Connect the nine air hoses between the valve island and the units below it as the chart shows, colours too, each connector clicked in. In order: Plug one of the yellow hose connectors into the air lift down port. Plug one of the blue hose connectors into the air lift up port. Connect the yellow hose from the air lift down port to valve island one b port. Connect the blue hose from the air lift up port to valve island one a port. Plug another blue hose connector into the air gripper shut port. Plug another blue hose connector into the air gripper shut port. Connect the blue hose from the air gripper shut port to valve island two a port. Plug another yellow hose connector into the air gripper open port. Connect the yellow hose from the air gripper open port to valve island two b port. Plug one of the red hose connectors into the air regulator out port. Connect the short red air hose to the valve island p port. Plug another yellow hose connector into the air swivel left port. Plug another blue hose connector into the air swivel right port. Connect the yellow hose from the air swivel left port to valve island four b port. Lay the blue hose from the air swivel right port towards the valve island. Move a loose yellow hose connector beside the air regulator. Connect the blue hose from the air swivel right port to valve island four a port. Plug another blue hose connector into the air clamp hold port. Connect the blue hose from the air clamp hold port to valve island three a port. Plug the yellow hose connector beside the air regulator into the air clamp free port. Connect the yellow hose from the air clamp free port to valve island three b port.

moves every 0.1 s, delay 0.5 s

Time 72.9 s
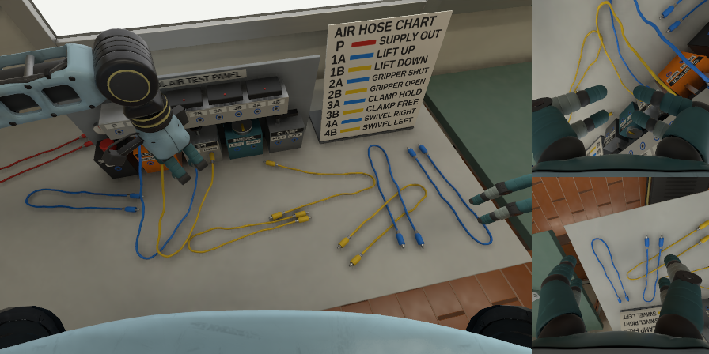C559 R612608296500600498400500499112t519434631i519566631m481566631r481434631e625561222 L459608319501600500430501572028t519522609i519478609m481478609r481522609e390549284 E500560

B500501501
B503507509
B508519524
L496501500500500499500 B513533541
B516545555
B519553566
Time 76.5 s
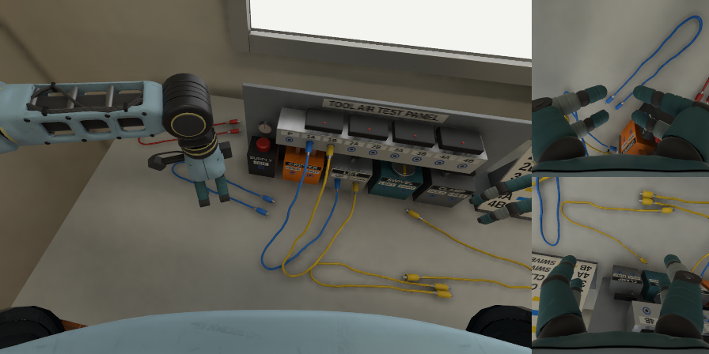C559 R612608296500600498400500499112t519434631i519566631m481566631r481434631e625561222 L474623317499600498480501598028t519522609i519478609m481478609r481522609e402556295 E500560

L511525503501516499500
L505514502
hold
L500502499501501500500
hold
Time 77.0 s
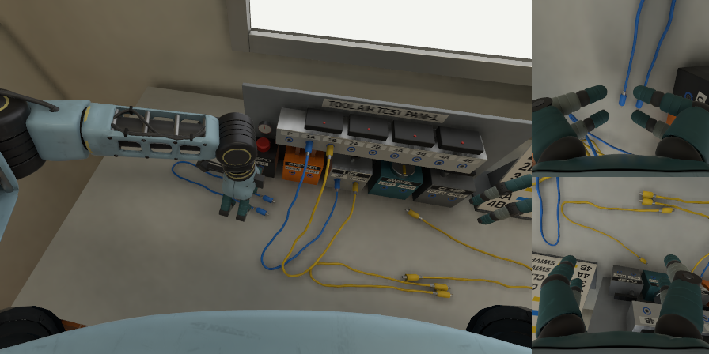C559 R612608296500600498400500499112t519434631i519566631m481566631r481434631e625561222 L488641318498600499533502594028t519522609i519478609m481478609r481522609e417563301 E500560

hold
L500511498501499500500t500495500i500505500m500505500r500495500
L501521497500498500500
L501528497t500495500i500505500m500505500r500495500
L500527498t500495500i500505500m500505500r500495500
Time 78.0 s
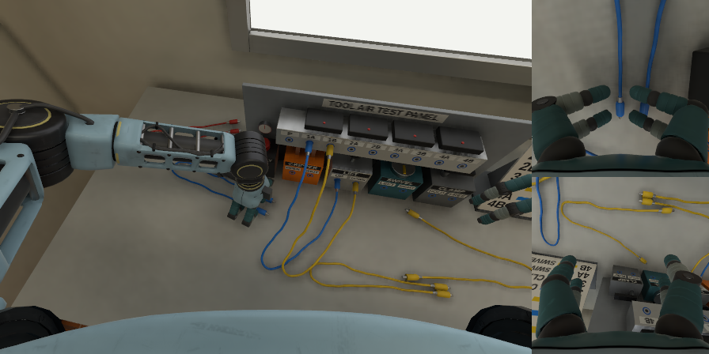C559 R612608296500600498400500499112t519434631i519566631m481566631r481434631e625561222 L492652318497600500544501590019t519517609i519482609m481482609r481518609e423569302 E500560

Lt500496501i500504501
Lt500496501i500504501
L498507499t500499500i500501500m500501500r500499500
L498505499t500496497i500507495m500507496r500493496
L498501499t500493494i500512491m500513492r500487492
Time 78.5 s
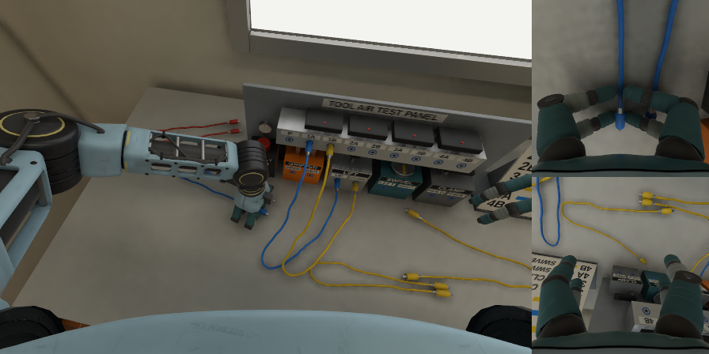C559 R612608297500600498400500499112t519434631i519566631m481566631r481434631e625561223 L492658319498600500544501590004t519509608i519489608m481487608r481513608e425572302 E500560

L498493499500499500500t500491494i500514490m500514491r500486491
L498485499t500492494
L498475499
L498468499
L498468499t500491493m500514490
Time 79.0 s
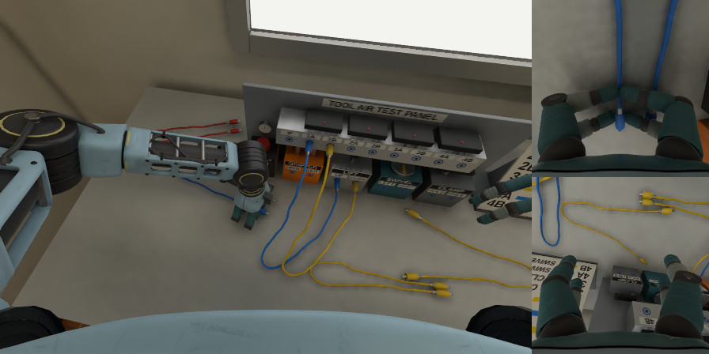C559 R612608297500600498400500499112t519434631i519566631m481566631r481434631e625561223 L492658319498600500544501590000t519507608i519491608m481487607r481513607e424572302 E500560

L499472500
L499482500
L499490500i500513489
hold
hold
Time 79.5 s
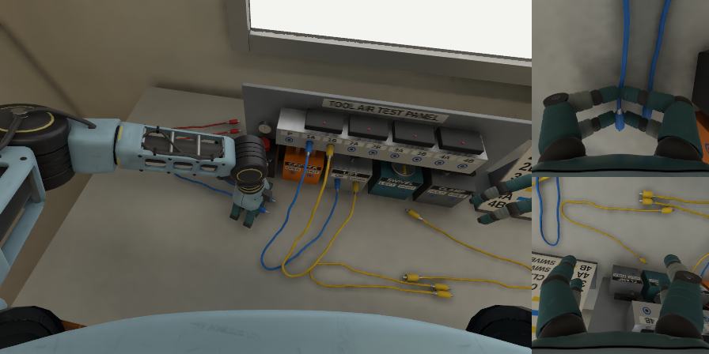C559 R612608296500600498400500499112t519434631i519566631m481566631r481434631e625561222 L492652318498600501543500590000t519506608i519492608m481488607r481511607e422569301 E500560

hold
hold
L489484499500494500500
L477468498500487500500e475481495
L464448497500479499500e462471490
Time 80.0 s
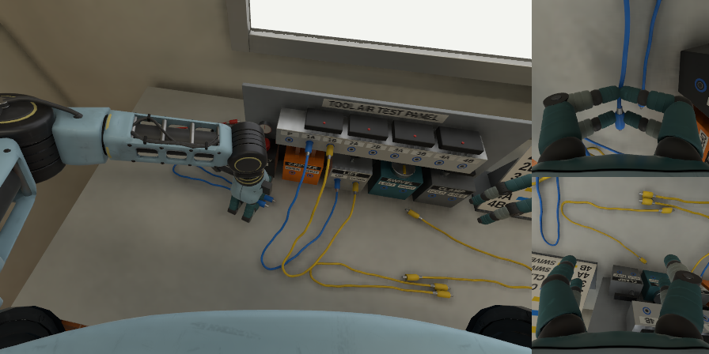C559 R612608296500600498400500499112t519434631i519566631m481566631r481434631e625561222 L492645318498600500543501590000t519506608i519492608m481488607r481511607e421566302 E500560

L455436496499473499500
L451430495499470499500
L450428494499468500500
L450427493499468500500r500487490
L450425494499468499500
L452422495500468496500
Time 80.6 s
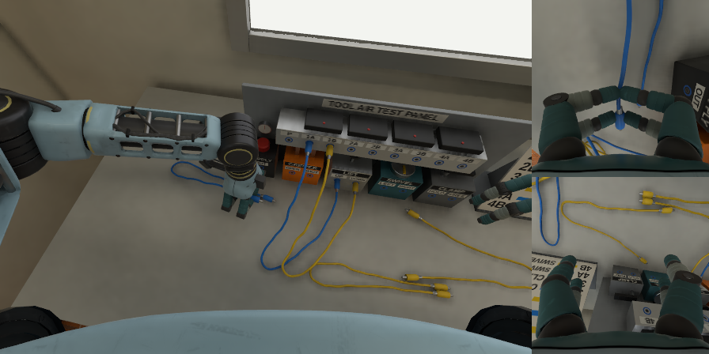C559 R612608296500600498400500499112t519434631i519566631m481566631r481434631e625561222 L487638318498600500534500594000t519506608i519492608m481488607r481511607e415562300 E500560

L454419496500468492500e459474454
L456417496502468488500e463476450
L458416496504468486500
L459416495506468485500
L461416494508468485500
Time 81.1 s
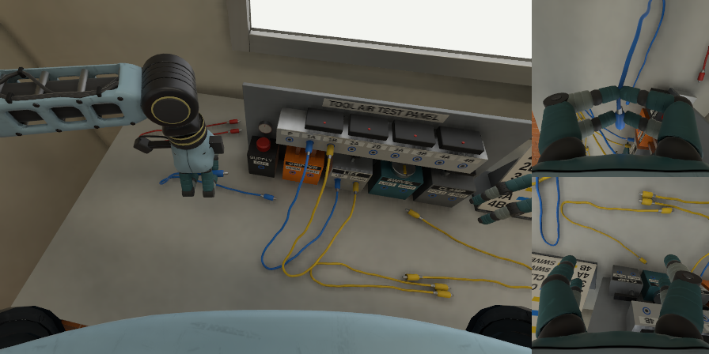C559 R612608296500600498400500499112t519434631i519566631m481566631r481434631e625561222 L469610317500600500494500600000t519506607i519492608m481488607r481511607e396549290 E500560

L461416494509468486500
L461416495510468487500
L462414496512468487500
L463414496513468488500
L465415497514468490500e499485488
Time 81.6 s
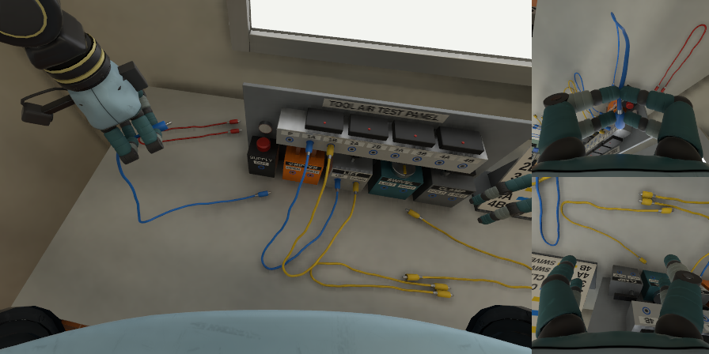C559 R612608296500600498400500499112t519434631i519566631m481566631r481434631e625561222 L452579316514599507454500589000t519506608i519493608m481488607r481511607e382541271 E500560

L468420498514469491500
L475432498512472493500
L484447497509476496500
L499473495504481498500
L515498494499486501500
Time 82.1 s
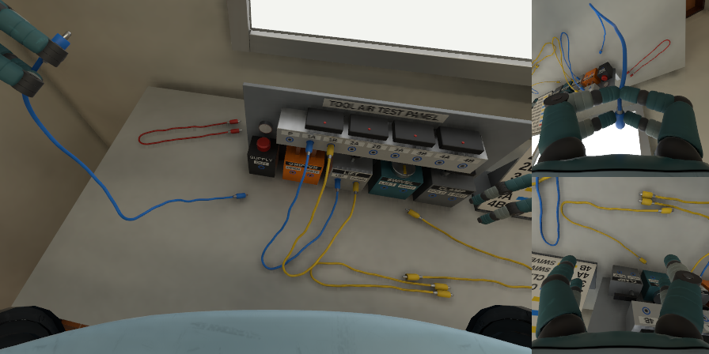C559 R612608296500600498400500499112t519434631i519566631m481566631r481434631e625561222 L438547315524593529421500562000t519506608i519493608m481488607r481511607e377538258 E500560

L532526492493491502500
L545547490489495503500
L553561490485497504500e511495524
L558567491483498504500e515493530
L560569491482499504500
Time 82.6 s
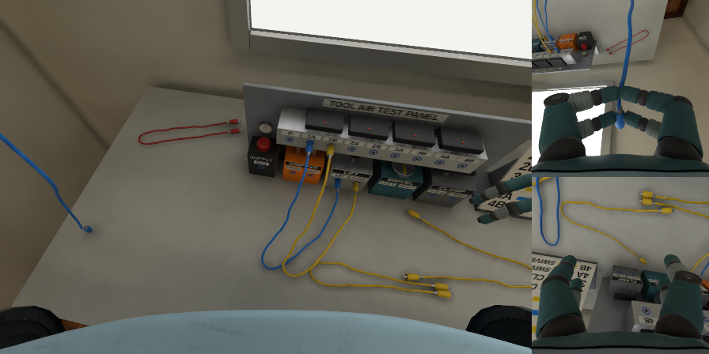C559 R612608296500600498400500499112t519434631i519566631m481566631r481434631e625561222 L429523315517585549405501531000t519506608i519493607m481488607r481511607e378532258 E500560

L561569491482499503500
L561568490482499503500
L560567490482499502500
L559568489483500502500e542503548
L557569490483500501500
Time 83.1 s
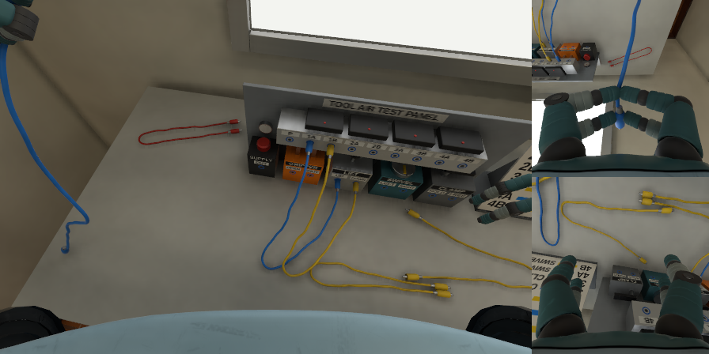C559 R612608296500600498400500499112t519434631i519566631m481566631r481434631e625561222 L445539312509592539402500522000t519506608i519493607m481488607r481511607e382529265 E500560

L553572493484500497500
L548575498485500491500
L538575504488500484500
L529575509491500478500e495546506
L521576513494500475500
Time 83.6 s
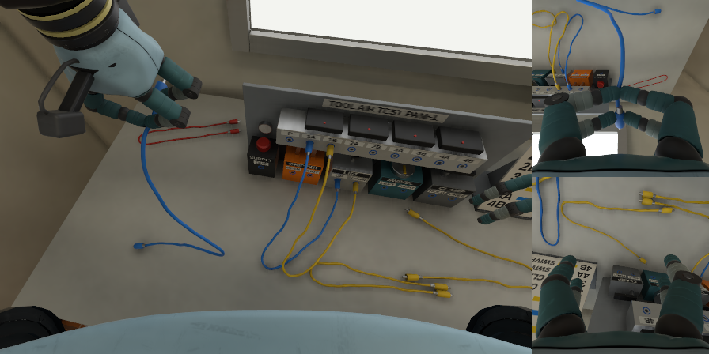C559 R612608296500600498400500499112t519434631i519566631m481566631r481434631e625561222 L468565309504599517402500520000t519506608i519493607m481488607r481511607e394528283 E500560

L516580516496501473500t500492494i500511491m500512492r500488492
L514583519497501473500t500494496i500509494m500509494r500491494
L513585520498500473500t500496498i500506497m500506497r500494497
L518580520498500476500t500498499i500503499m500503499r500497499
L525572518499499479500r500498499e511547498
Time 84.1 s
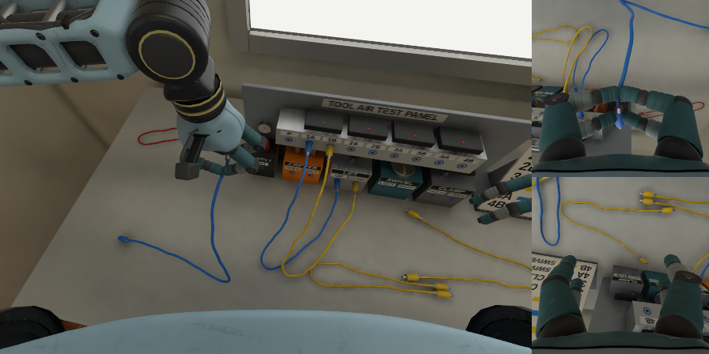C559 R612608296500600498400500499112t519434631i519566631m481566631r481434631e625561222 L486593308514599498403514519000t519506608i519493607m481488607r481511607e403539295 E500560

L542558512500499485500e530538510
L557546505r500497498
L569534500
L571528496
L561524496
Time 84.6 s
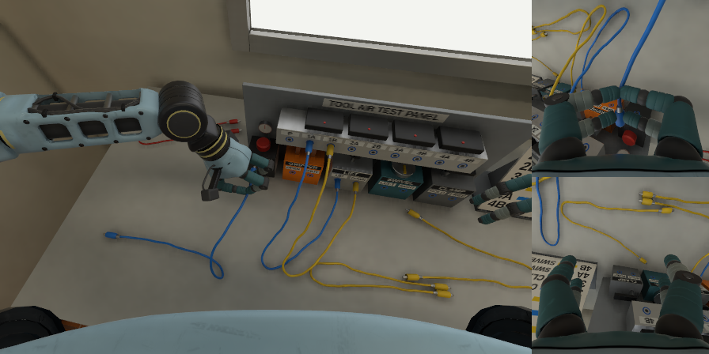C559 R612607296500600498400500499112t519434631i519566631m481566631r481434631e625561222 L494623315546588491413547518000t519506609i519493608m481488608r481511608e399560292 E500560

L545522497
L527516502
L514510507
L506504509
L503501508
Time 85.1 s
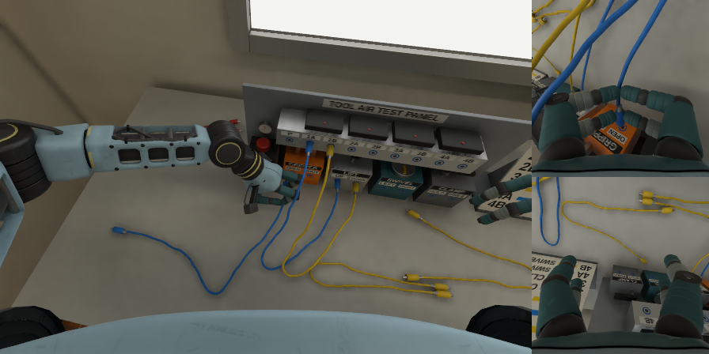C559 R612608296500600498400500499112t519434631i519566631m481566631r481434631e625561222 L515642318556582490420557517000t519507609i519493609m481488608r481512609e415573298 E500560

L501500505
hold
hold
hold
hold
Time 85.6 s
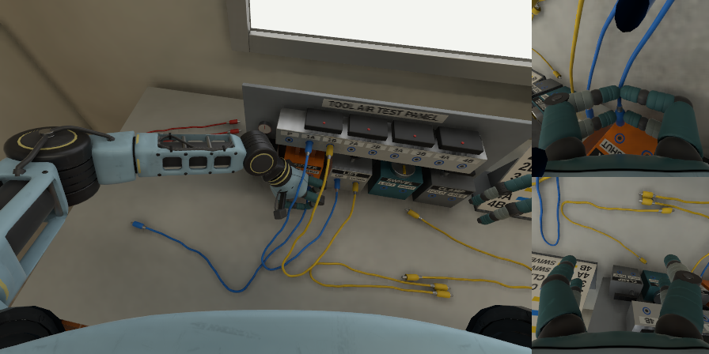C559 R612608296500600498400500499112t519434631i519566631m481566631r481434631e625561222 L527648319557582491420557517000t519507609i519493609m481488608r481512609e427578299 E500560

L500499504
L502498509
L502498513e509497503
L503498514
L502498514
L502499514
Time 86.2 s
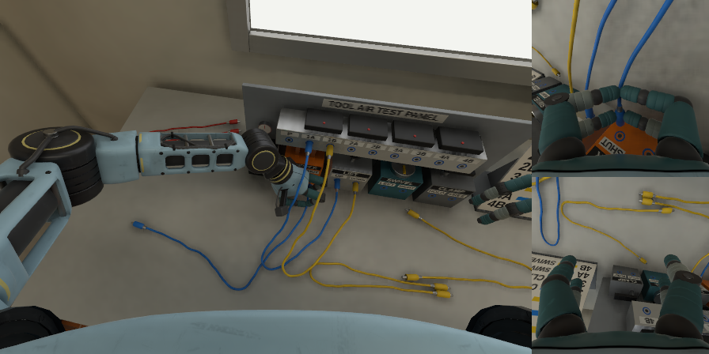C559 R612608296500600498400500499112t519434631i519566631m481566631r481434631e625561222 L527648320557582491420557517000t519507609i519493609m481488608r481512609e428578300 E500560

L502499515
L502500513t500497499
L501501509i500504497m500502499r500498499
Lt500496498i500505497m500502499r500497499
L500500505i500506497m500503499
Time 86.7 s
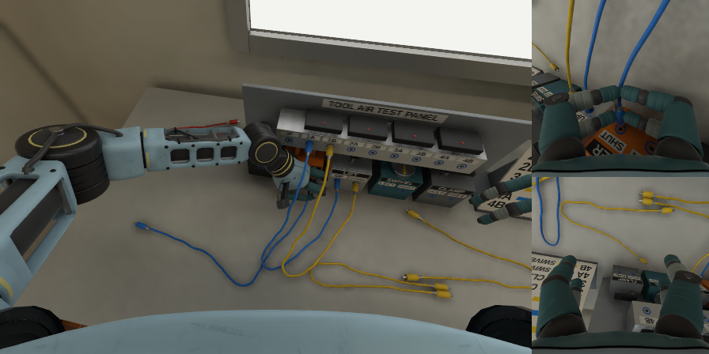C559 R612608296500600498400500499112t519434631i519566631m481566631r481434631e625561222 L528648324557582491420557517000t519507609i519493609m481488608r481511608e431577300 E500560

L499499504t500496497i500507496m500503498r500497498
L498499501500500500500t500495497i500507495m500504498r500497498
L498499499i500508495r500496498
L497499497t500494496i500508494m500504498r500496498
L498499495t500494496i500509494m500504498r500495498
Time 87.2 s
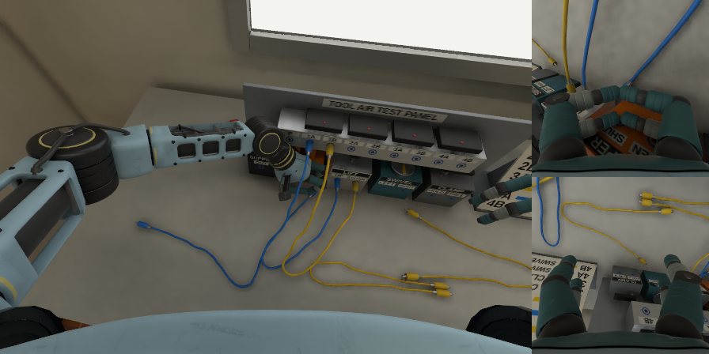C559 R612608297500600499400500499112t519434631i519566631m481566631r481434631e625561223 L529648329557582491420557517000t519505609i519493608m481492606r481508606e434578302 E500560

Lt500493495i500510493m500505497r500495497
Lm500506496r500494496
Lt500493495i500511492
Li500512491m500507495r500493495
Lt500492494
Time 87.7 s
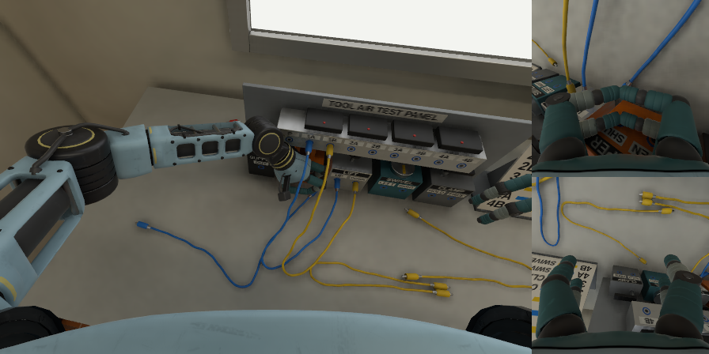C559 R612608296500600498400500499112t519434631i519566631m481566631r481434631e625561222 L529647328557582491420557517000t519504609i519494608m481494606r481506606e433578301 E500560

L499500499i500513490m500508494r500493494
Lr500492494
L498499498t500491493i500514489m500509493r500492493
L498499497r500491493
Lt500491492i500515488r500491492
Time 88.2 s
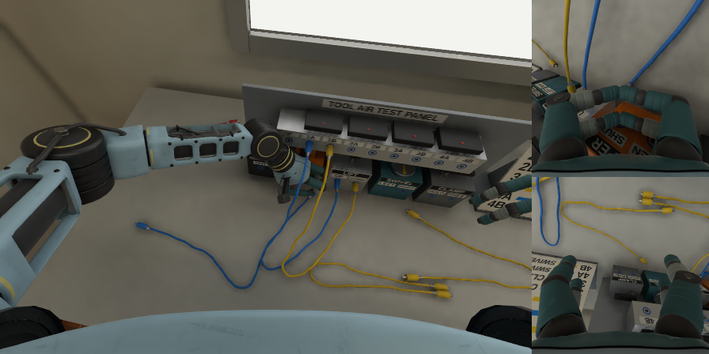C559 R612608296500600498400500499112t519434631i519566631m481566631r481434631e625561222 L528647327557582491420557517000t519504608i519494608m481494606r481505606e432578300 E500560

Lm500509492
hold
hold
L498498499t500493494i500512490m500507494r500493494
L496496499t500503498i500502496m500498499r500502499
L487489499t500510500i500489500m500488503r500513503
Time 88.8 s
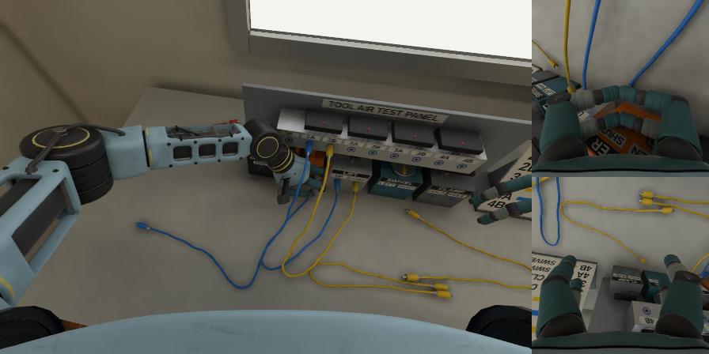C559 R612608296500600498400500499112t519434631i519566631m481566631r481434631e625561222 L528647327557582491420557517000t519504608i519494608m481495606r481505606e431578300 E500560

L476483500t500514500i500484500m500484503r500516503
L457478501t500511501i500485502r500514503
L440476502t500510501e446483490
L426474501500499500500m500496501e436479483
L419475499500496502500i500498500e433477476
L419481493499486505500e435475470
L423490486499475509500e441476466
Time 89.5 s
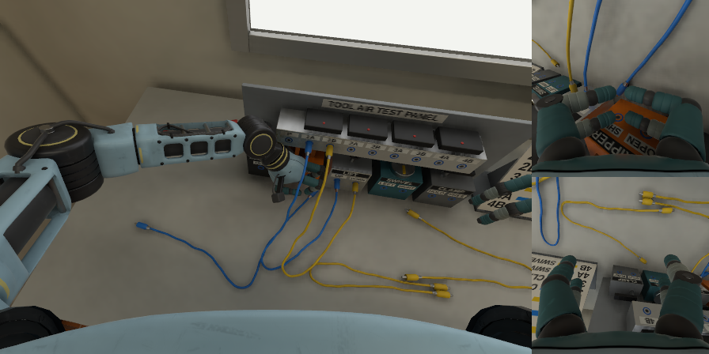C559 R612608296500600498400500499112t519434631i519566631m481566631r481434631e625561222 L524644327557582492420557517014t519515608i519485608m481484608r481516608e428576300 E500560

L427499480498466513500e448480463
L430505476497460515500e455484462
L430508474495457515500
L430509473494456514500
L427510473492455514500
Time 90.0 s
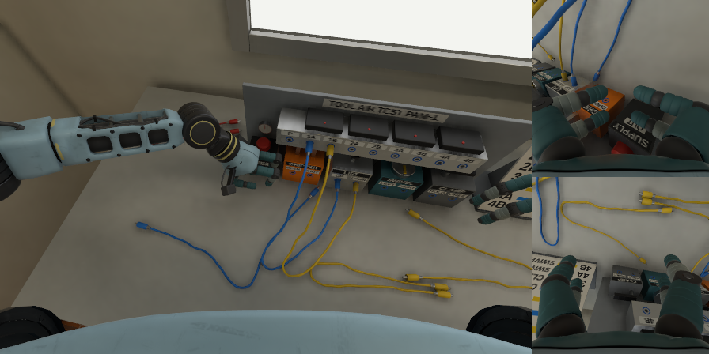C559 R612608296500600498400500499112t519434631i519566631m481566631r481434631e625561222 L497636327555583496417555511028t519522609i519478609m481478609r481521609e405569294 E500560

L425512472490455513500
L425512472488455513500
L426512473486455513500
L431513474484457512500
L438514476483460511500
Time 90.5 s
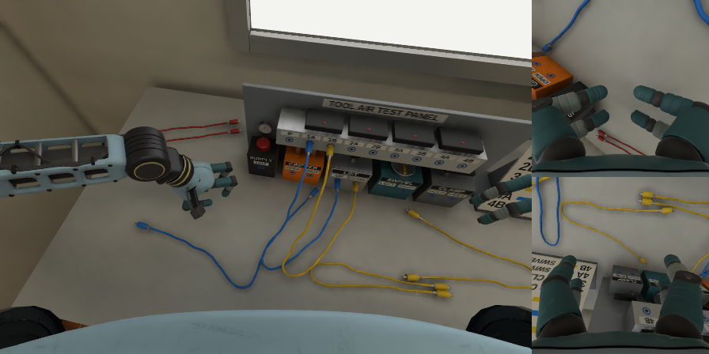C559 R612608296500600498400500499112t519434631i519566631m481566631r481434631e625561222 L470638318535592516415539464028t519522609i519478609m481478609r481521609e387563279 E500560

L451518481484467508500
L464521485487475506500
L478517491491484504500
hold
hold
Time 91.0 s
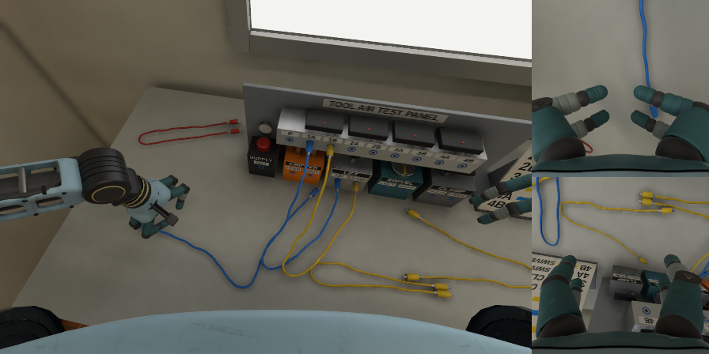C559 R612608296500600498400500499112t519434631i519566631m481566631r481434631e625561222 L442642308511598513446517418028t519522609i519478609m481478609r481521609e378560263 E500560

hold
hold
hold
L500511499500501500500t500495500i500505500m500505500r500495500
L500521498e504505509
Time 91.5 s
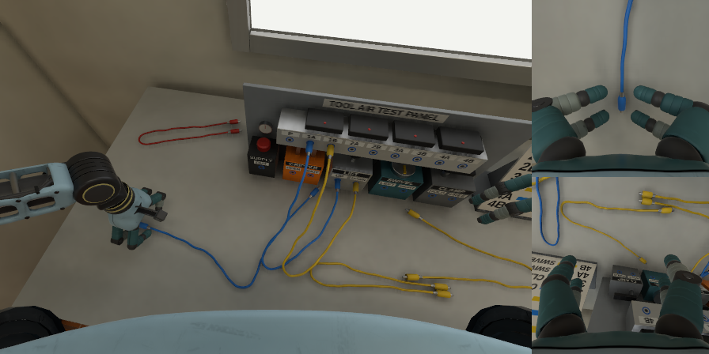C559 R612608296500600498400500499112t519434631i519566631m481566631r481434631e625561222 L431648303503600501470502405028t519522609i519478609m481478609r481521609e377560259 E500560

L500527498t500495500i500505500m500505500
L500526499t500495500i500505500m500505500r500495500
L500521499t500495500i500505500m500505500r500495500
L500516499t500495500i500505500m500505500r500495500
L500511499t500495500i500505500m500505500r500495500
L500510498t500495501i500505501m500499501r500501501
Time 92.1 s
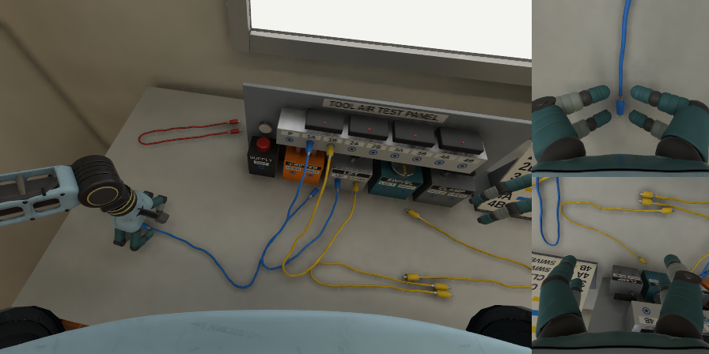C559 R612608296500600498400500499112t519434631i519566631m481566631r481434631e625561222 L431652303502600500470501405020t519518609i519482609m481482609r481518609e377561261 E500560

Lt500496501i500504501
Lt500496501i500504501
Lt500496501i500504501
L499508498t500501501i500499501
L499505498t500498499i500505498m500505499r500496499
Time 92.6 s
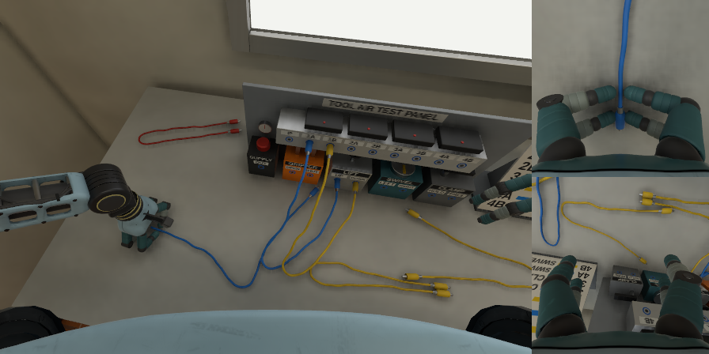C559 R612608297500600498400500499112t519434631i519566631m481566631r481434631e625561223 L431657304502600501470502405006t519511608i519488608m481487608r481513608e378563264 E500560

L499500498t500495496i500510493m500510494r500490494
L499494498t500492494i500514490m500514491r500486491
L499486498
L499476498
L500469498t500492494
L501468498
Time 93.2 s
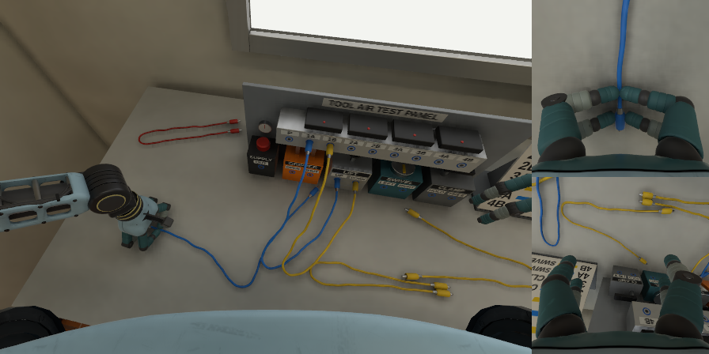C559 R612608297500600498400500499112t519434631i519566631m481566631r481434631e625561223 L431658304502600501470502405000t519507607i519491607m481487607r481513607e378563264 E500560

L501473499
L501481500
hold
hold
hold
